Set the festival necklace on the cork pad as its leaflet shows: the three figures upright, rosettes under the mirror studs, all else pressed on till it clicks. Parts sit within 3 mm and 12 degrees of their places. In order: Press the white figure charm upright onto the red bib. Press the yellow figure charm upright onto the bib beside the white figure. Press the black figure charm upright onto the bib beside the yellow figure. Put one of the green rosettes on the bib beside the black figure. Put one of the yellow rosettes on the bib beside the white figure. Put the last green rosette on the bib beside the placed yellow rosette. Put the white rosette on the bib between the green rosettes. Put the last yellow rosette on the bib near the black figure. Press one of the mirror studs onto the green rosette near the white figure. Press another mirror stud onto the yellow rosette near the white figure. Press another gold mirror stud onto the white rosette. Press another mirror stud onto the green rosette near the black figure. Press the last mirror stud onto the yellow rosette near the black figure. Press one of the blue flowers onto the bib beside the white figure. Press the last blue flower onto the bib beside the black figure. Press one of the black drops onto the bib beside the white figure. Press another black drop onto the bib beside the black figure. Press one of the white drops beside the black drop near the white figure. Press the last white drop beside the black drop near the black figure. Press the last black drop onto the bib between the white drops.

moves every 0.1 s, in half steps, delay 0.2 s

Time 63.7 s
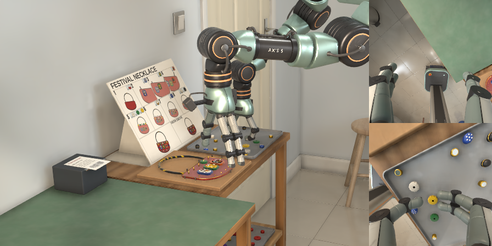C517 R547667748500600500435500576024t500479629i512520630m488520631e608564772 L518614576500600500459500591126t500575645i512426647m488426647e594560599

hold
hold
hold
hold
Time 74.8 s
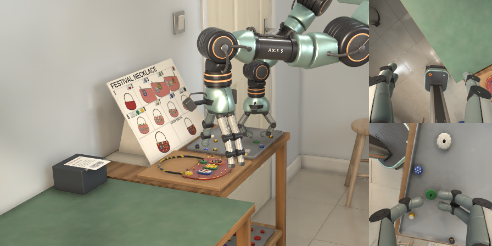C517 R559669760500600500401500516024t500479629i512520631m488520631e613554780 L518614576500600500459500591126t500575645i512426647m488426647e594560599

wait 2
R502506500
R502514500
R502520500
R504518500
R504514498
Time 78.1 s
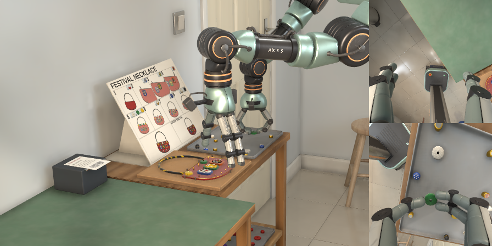C517 R555664756500600500401500515016t500482629i512516631m488516631e610554781 L518614576500600500459500591126t500575645i512426647m488426647e594560599

R429496408500496500500
R427496406500496500500
R429498408
R429498408500496500500
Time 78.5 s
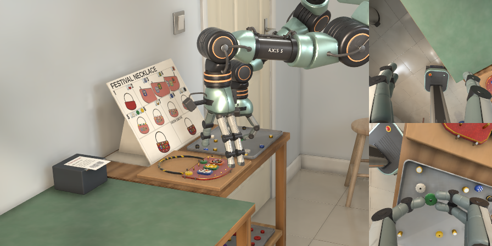C517 R541664738500600499401500513016t500482629i512516631m488516631e607569766 L518614576500600500459500591126t500575645i512426647m488426647e594560599

R427498406500496502500
R427496408502496502500
R429496408
R429498410500496500500
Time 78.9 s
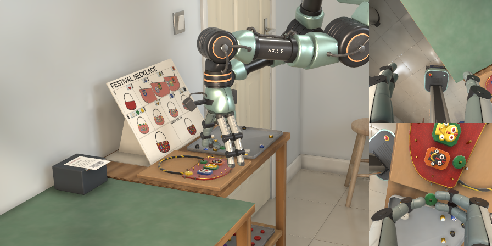C517 R526664719500600499401500510016t500482629i512516631m488515631e597581745 L518614576500600500459500591126t500575645i512426647m488426647e594561599

R435500415
R442500425500496502500
R459498446
R476498467
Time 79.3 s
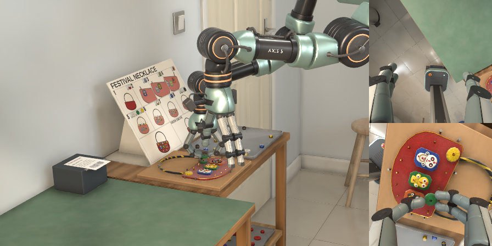C517 R511665701501600500400501508016t500482629i512516631m488515631e583583726 L518614576500600500459500591126t500575645i512426647m488426647e594561599

R491502486
R496504492
R500506498
R500504498
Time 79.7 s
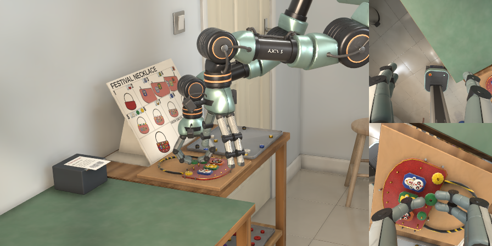C517 R504665692500600500400500507016t500482629i512516631m488515631e576581717 L518614576500600500459500591126t500575645i512426647m488426647e594561599

R502504500
R502504500
hold
hold
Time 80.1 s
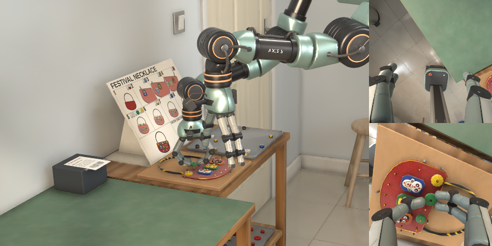C517 R504667692500600500400500507016t500482629i512516631m488515631e575581716 L518614576500600500459500591126t500575645i512426647m488426647e594561599

hold
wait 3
R504498502
hold
hold
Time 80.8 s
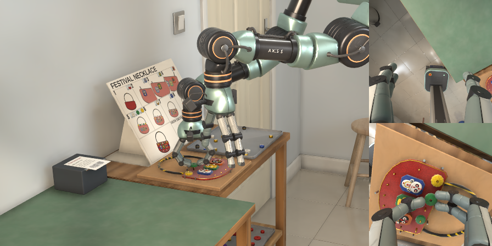C517 R504667692500600500400500507016t500482629i512516631m488515631e575581716 L518614576500600500459500591126t500575645i512426647m488426647e594561599

hold
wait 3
R500498498
R500500496
R500504496
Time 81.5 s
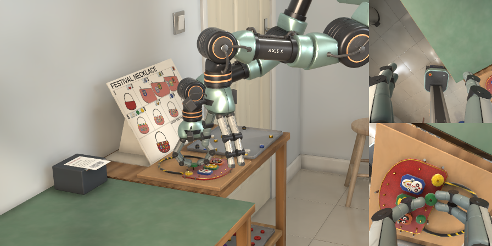C517 R504667692500600500400500507016t500482629i512516631m488515631e575581717 L518614576500600500459500591126t500575645i512426647m488426647e594561599

R502508498
hold
hold
hold
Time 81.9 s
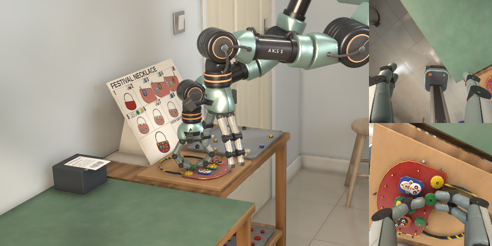C517 R504668692500600500400500507016t500482629i512516631m488515631e574581716 L518614576500600500459500591126t500575645i512426647m488426647e594561599

R502502500
R502506500
hold
hold
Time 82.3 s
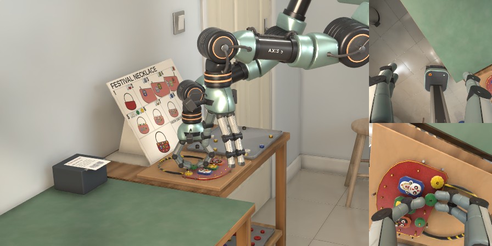C517 R504669692500600500400500507016t500482629i512515630m488515630e574581715 L518614576500600500459500591126t500575645i512426647m488426647e594561599

hold
hold
hold
Ri500499500m500499500
Rt500501500
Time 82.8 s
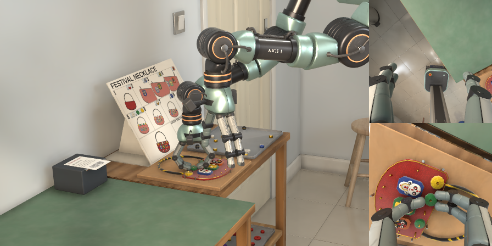C517 R504669692500600500400500507016t500482629i512515630m488515630e574581715 L518614576500600500459500591126t500575645i512426647m488426647e594561599

Rt500499500i500501500m500501500
Rt500497500i500502500m500502500
Rt500496500i500504500m500504500
hold
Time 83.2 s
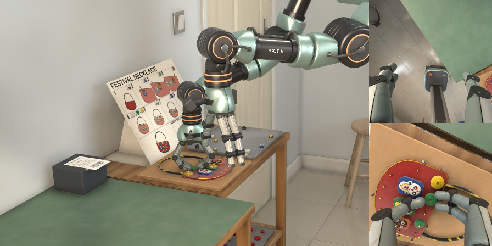C517 R504669692500600500400500507017t500481629i512516631m488515631e574581715 L518614576500600500459500591126t500575645i512426647m488426647e594561599

hold
hold
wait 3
R502482500
R504470502
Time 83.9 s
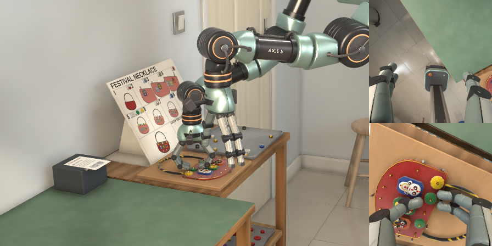C517 R504669691500600500400500507024t500478629i512519631m488519631e574581715 L518614576500600500459500591126t500575645i512426647m488426647e594561599

R513472511500498500500t500501500i500501500m500501500
R527482525
R544490542500494500500
R561496559500492500500
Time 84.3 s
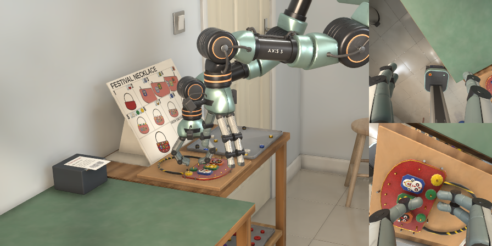C517 R505665693500600500400500506024t500478629i512520631m488519631e578582719 L518614576500600500459500591126t500575645i512426647m488426647e594561599

R576500576500492500500
R583498582500492500500
R587498587500490500500
R587498585500490498500
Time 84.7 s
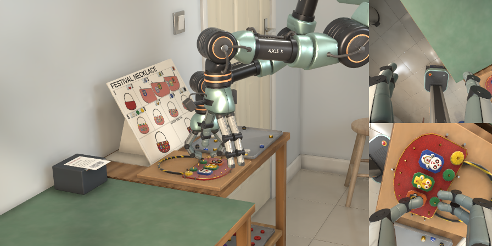C517 R515664703500600500400500502024t500479629i512520631m488520631e588584729 L518614576500600500459500591126t500575645i512426647m488426647e594561599

R585500584500490498500
R585502584500490500500
R580508580500490500500
R572514570500492500500
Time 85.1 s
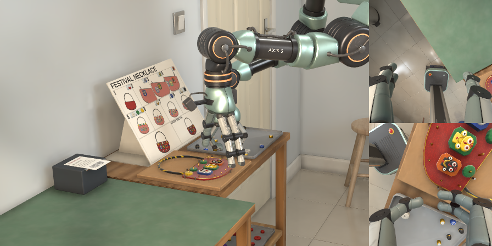C517 R533664721500600500400500495024t500479629i512520631m488520631e603579749 L518614576500600500459500591126t500575645i512426647m488426647e594561599

R553518549500494500500
R534516530500496500500
R517510515
hold
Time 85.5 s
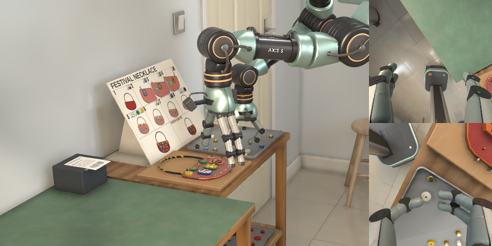C517 R547667736500600500401500489024t500479629i512520631m488520631e612571764 L518614576500600500459500591126t500575645i512426647m488426647e594560599

hold
hold
hold
hold
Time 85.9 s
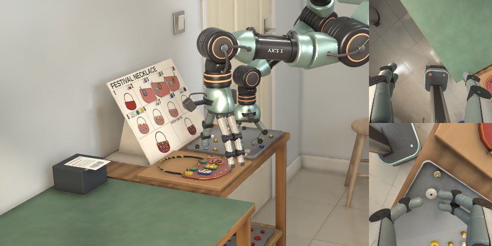C517 R549669738500600500401500488024t500479629i512520631m488520631e612570765 L518614576500600500459500591126t500575645i512426647m488426647e594560599

hold
hold
hold
hold
R502498498
hold
R502498498
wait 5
R502506498
R502516498
R502520498
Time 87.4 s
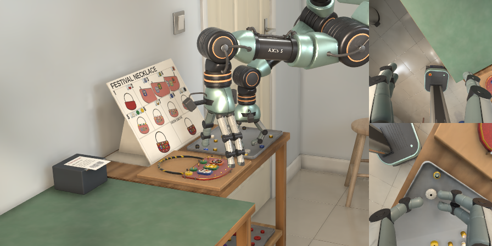C517 R549669737500600500401500488024t500479629i512520631m488520631e612570764 L518614576500600500459500591126t500575645i512426647m488426647e594560599

R502518500
R502512500
R502508500
hold
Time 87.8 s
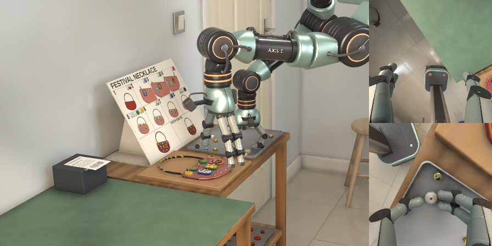C517 R549673737500600500401500488024t500479629i512520631m488520631e612572762 L518614576500600500459500591126t500575645i512426647m488426647e594560599

hold
hold
Rt500505501i500495500m500495500
hold
Rt500505500i500495500m500495500
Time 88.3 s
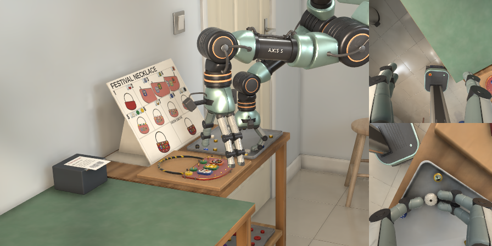C517 R549674737500600500401500488024t500479629i512520631m488520631e612573761 L518614576500600500459500591126t500575645i512426647m488426647e594561599

Rt500503500i500495500m500495500
Rt500500499i500498499m500498499
R504500500t500500498
R504498500
R502492500
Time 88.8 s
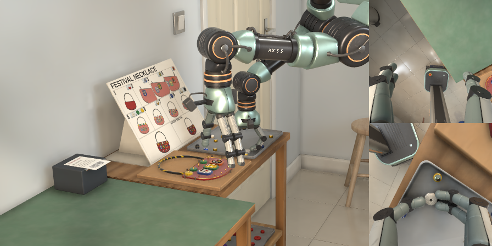C517 R549674737500600500401500488016t500482631i512516632m488516632e612573761 L518614576500600500459500591126t500575645i512426647m488426647e594560599

R502484500t500503499i500498499m500498499
R502476500
R502478498
hold
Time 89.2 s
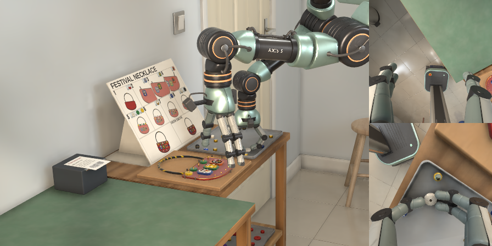C517 R549673738500600500401500488017t500482629i512516631m488516631e612572762 L518614576500600500459500591126t500575645i512426647m488426647e594561599

hold
hold
R502486500
R502474498
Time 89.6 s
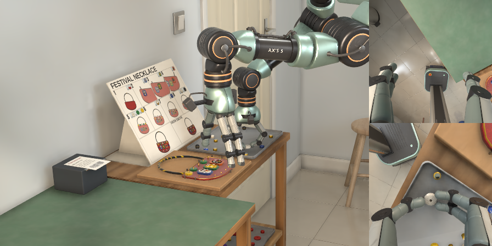C517 R549670737500600500401500488017t500482629i512516631m488516631e612571763 L518614576500600500459500591126t500575645i512426647m488426647e594560599

R493470490
R481472481500502500500
R462480464500504498500
R447492449500504498500
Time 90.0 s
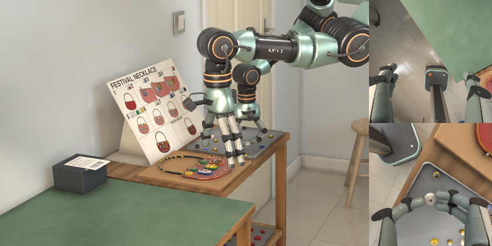C517 R549666737500600500401500488017t500482629i512516631m488516631e612569765 L518614576500600500459500591126t500575645i512426647m488426647e594560599

R434498437500504498500
R428498430500506498500t500502500
R428496430502506498500
R428496430502506498500
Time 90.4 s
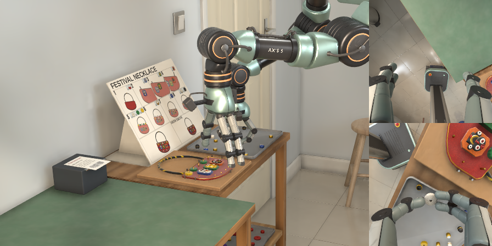C517 R538664727501600500400501491017t500482629i512516631m488516631e605576756 L518614576500600500459500591126t500575645i512426647m488426647e594560599

R426498430500506498500
R428498430500506498500
R432498434500506498500
R439498441500506498500
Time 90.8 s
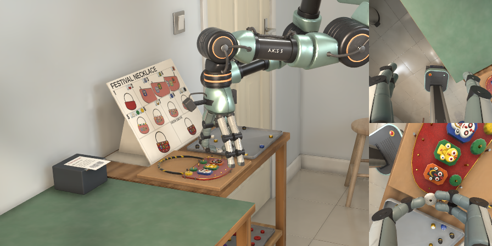C517 R522664713503600500400503495016t500482630i512516631m488516631e592582738 L518614576500600500459500591126t500575645i512426647m488426647e594561599

R458500458
R477500475500502500500
R489502489
R496504494
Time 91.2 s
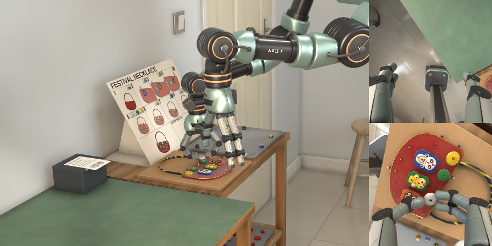C517 R509665701505600500400505499016t500482630i512516631m488516631e579582725 L518614576500600500459500591126t500575645i512426647m488426647e594561599

R500506498
R502504500
R502504500
R502504500
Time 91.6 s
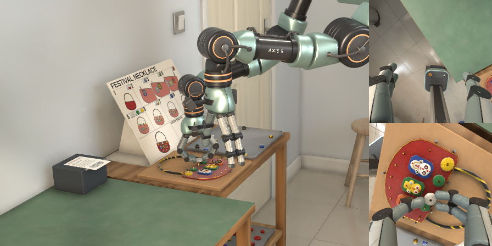C517 R508666699505600500400505499016t500482630i512516631m488516631e577581722 L518614576500600500459500591126t500575645i512426647m488426647e594561599

R502502500
hold
hold
hold
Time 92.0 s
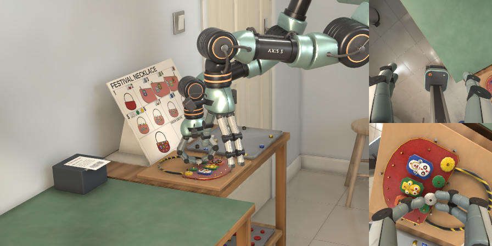C517 R508667699505600500400505499016t500482630i512516631m488516631e576581722 L518614576500600500459500591126t500575645i512426647m488426647e594561599

hold
hold
hold
R502498500
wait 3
R502500500
R502504500
R502506500
R502504500
hold
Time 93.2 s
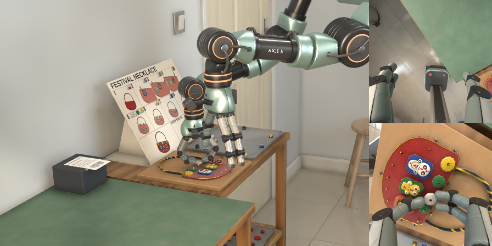C517 R508668699505600500400505499016t500482630i512516631m488516631e576581722 L518614576500600500459500591126t500575645i512426647m488426647e594561599

hold
hold
hold
hold
R502498502
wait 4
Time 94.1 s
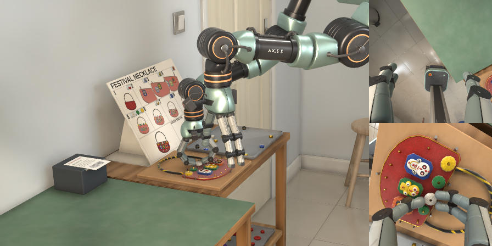C517 R508669700505600500400505499016t500482630i512515631m488516631e576581721 L518614576500600500459500591126t500575645i512426647m488426647e594561599

R502500500
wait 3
Rt500501499i500499499m500499499
Rt500500499i500500501m500499500
Rt500498500i500502500m500502500
Rt500497500i500503500m500503500
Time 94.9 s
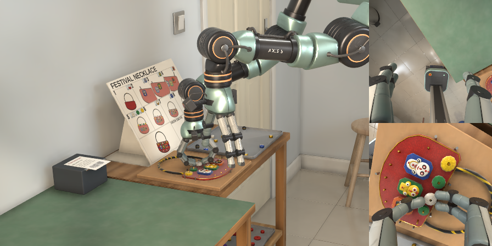C517 R508669699505600500400505499017t500482630i512515631m488516631e576581721 L518614576500600500459500591126t500575645i512426647m488426647e594561599

Rt500496501i500504500m500504500
Rt500498500m500504500
Ri500502500m500502500
hold
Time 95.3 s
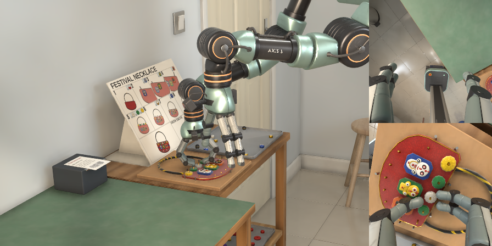C517 R507669700505600500400505499023t500478630i512518631m488518631e576581721 L518614576500600500459500591126t500575645i512426647m488426647e594561599

hold
Rt500501500
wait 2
R504484500
R504472502
R509472514500504500500
R516482527500508500500
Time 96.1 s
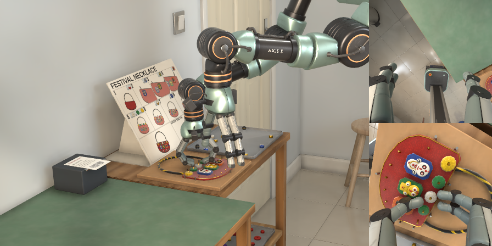C517 R508668699505600500400505499024t500479630i512520631m488520631e576581722 L518614576500600500459500591126t500575645i512426647m488426647e594561599

R527492553500512502500
R536496574500516502500
R545498592500520502500
R548498604500524502500
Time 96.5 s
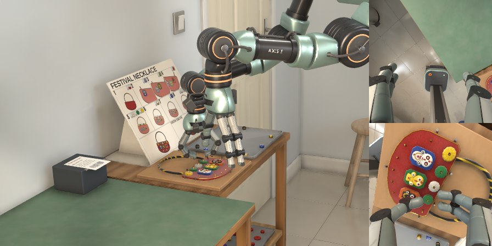C517 R510664705505600500400505504024t500479630i512520631m488520631e581582728 L518614576500600500459500591126t500575645i512426647m488426647e594561599

R550498607500524502500
R550498603500524502500
R550498603500524502500
R550498605500524502500
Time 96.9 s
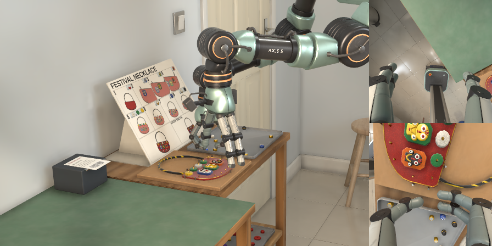C517 R519664726503600499402503520024t500479630i512520631m488520631e590579748 L518614576500600500459500591126t500575645i512426647m488426647e594561599

R552498605500524502500
R552498603500524502500
R550498605500524502500
R550500607502524500500
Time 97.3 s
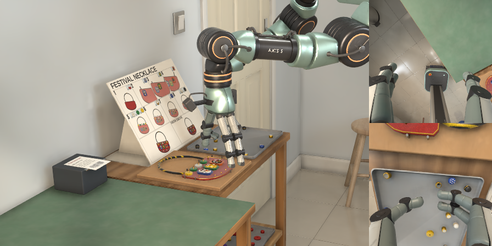C517 R530664748502600499407502537024t500479630i512520631m488520631e596568767 L518614576500600500459500591126t500575645i512426647m488426647e594561599

R545506596502522500500
R543512586500520502500
R531516562500516502500
R522516541502510502500
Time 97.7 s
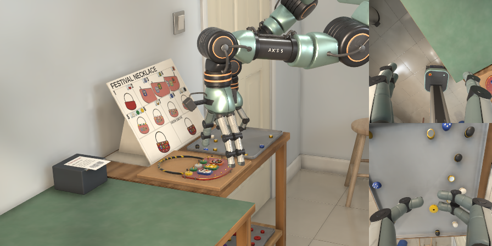C517 R539665769501600500415501552024t500479630i512520631m488520631e599556779 L518614576500600500459500591126t500575645i512426647m488426647e594561599

R511510517
R506502506
R502498500500500500500
hold
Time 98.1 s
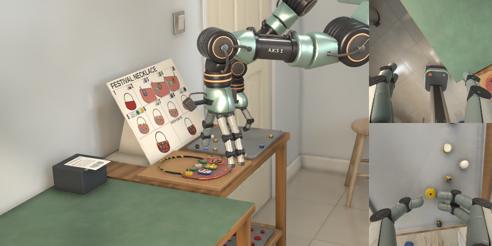C517 R544669779500600500419500559024t500479630i512520631m488520631e600554781 L518614576500600500459500591126t500575645i512426647m488426647e594560599

hold
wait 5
R502498498
hold
hold
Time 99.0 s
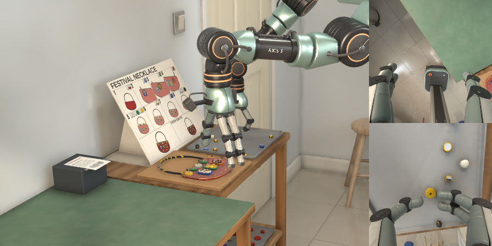C517 R544669779500600500419500559024t500479630i512520631m488520631e600554781 L518614576500600500459500591126t500575645i512426647m488426647e594561599

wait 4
R502506498
R502514496
R502518494
R502518496
R502514498
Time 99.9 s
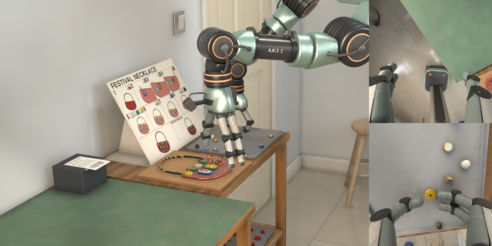C517 R543670779500600500419500559024t500479630i512520631m488520631e600556779 L518614576500600500459500591126t500575645i512426647m488426647e594561599

R504508500
R502502500
hold
hold
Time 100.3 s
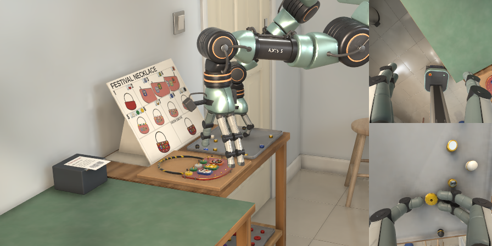C517 R543674778500600500419500559024t500479630i512520631m488520631e600559777 L518614576500600500459500591126t500575645i512426647m488426647e594561599

hold
Rt500505500i500495500m500495500
hold
R502494500i500495500m500495500
R502490500t500498500i500495500m500499500
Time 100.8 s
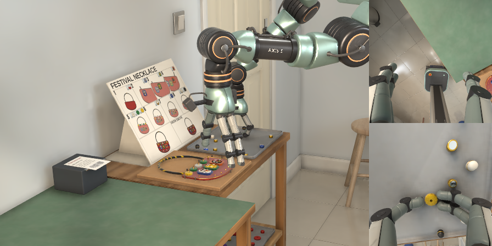C517 R543674778500600500419500559019t500481630i512518631m488518631e600559776 L518614576500600500459500591126t500575645i512426647m488426647e594561599

R502484500t500500499i500499499m500498499
R502476498t500501498
R502478498t500503499i500499499m500498499
hold
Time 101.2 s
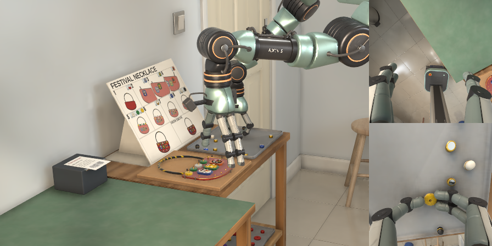C517 R543672778500600500419500559017t500481630i512515631m488516631e600558778 L518614576500600500459500591126t500575645i512426647m488426647e594561599

R502494500
hold
Rt500502499
R502492500
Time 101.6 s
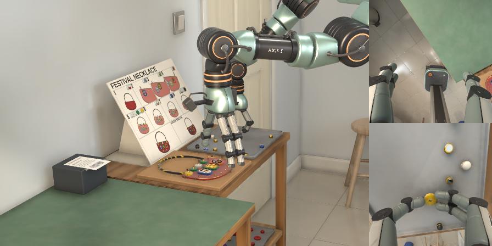C517 R543670778500600500419500559016t500482630i512515631m488516631e600555780 L518614576500600500459500591126t500575645i512426647m488426647e594561599

R502482500
R500472492
R495470480500498500500
R488476461500496500500
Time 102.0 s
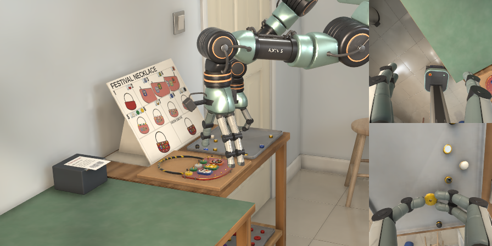C517 R543668778500600500419500559016t500482630i512515631m488516631e600554781 L518614576500600500459500591126t500575645i512426647m488426647e594560599

R477488439500494500500
R466494420500492500500
R461498406500490500500
R458498400500488500500
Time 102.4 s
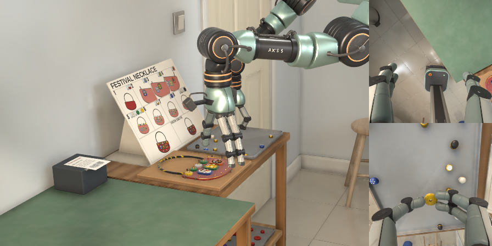C517 R539664769500600500417500556016t500482630i512515631m488516631e599553781 L518614576500600500459500591126t500575645i512426647m488426647e594560599

R460498400500488500500
R458496398500488500500
R458496398500490500500
R458498398500490500500
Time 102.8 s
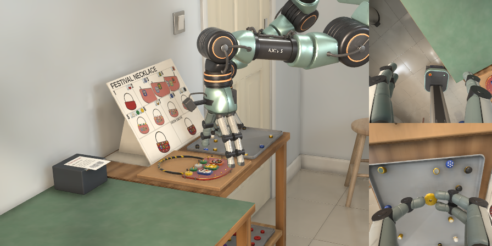C517 R531664749500600500413500549016t500482630i512515631m488516631e598565770 L518614576500600500459500591126t500575645i512426647m488426647e594561599

R459498402500488500500
R461498404500488502500
R463498410500490502500
R474500431500494500500
